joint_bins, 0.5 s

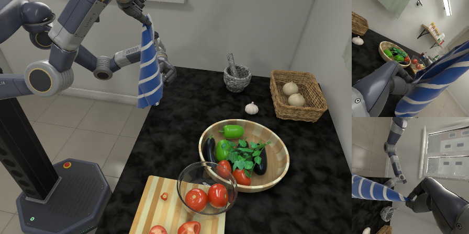R joints -12 108 -22 33 75 -102 -97, 555 106 422, 53 41 -74, -68 73 -8, 0, tips 14 40 125, 17 51 126, 6 45 63, -10 43 56, -22 42 51. L joints 38 46 -30 72 96 -77 18, 576 143 166, -20 -95 -23, -98 21 0, 0, tips 14 -39 125, 16 -52 126, 6 -44 63, -10 -42 57, -22 -41 51. Torso joints 521. Camera 806 -631 734, -15 72 -68, 98 21 1

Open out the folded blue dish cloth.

140 93 120 207 120 142 187 1 128 128 128 128 128 128 128 128 128 128 128 128 128 128 128 156 152 129 133 114 92 101 0 128 128 128 128 128 128 128 128 128 128 126 127 128 128 128 129
